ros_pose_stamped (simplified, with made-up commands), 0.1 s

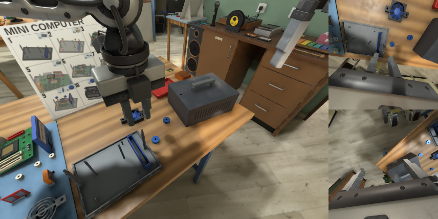R 340 -296 259, 0 0 -100, 0 100 0, 110. L 335 28 143, 0 0 -100, 44 -90 0, 28. Base. Head -6 45. Camera 121 -8 371, 71 -7 -70, -10 -100 0
right_pose: {position: {x: 0.3397, y: -0.2955, z: 0.2593}, orientation: {x: 0.001, y: 1.000, z: 0.000, w: 0.000}}
right_gripper: {position: 0.1100}
left_pose: {position: {x: 0.3353, y: 0.0279, z: 0.1431}, orientation: {x: 0.974, y: 0.225, z: -0.001, w: 0.001}}
left_gripper: {position: 0.0278}
base: {forward: 0.0000, left: 0.0000, turn_left: 0.000}
head: {pan: -0.098, tilt: 0.778}

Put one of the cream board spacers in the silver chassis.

right_pose: {position: {x: 0.3398, y: -0.2952, z: 0.2594}, orientation: {x: 0.001, y: 1.000, z: 0.000, w: 0.000}}
left_pose: {position: {x: 0.3353, y: 0.0283, z: 0.1441}, orientation: {x: 0.974, y: 0.225, z: -0.001, w: 0.001}}
base: {forward: 0.0000, left: 0.0000, turn_left: 0.045}
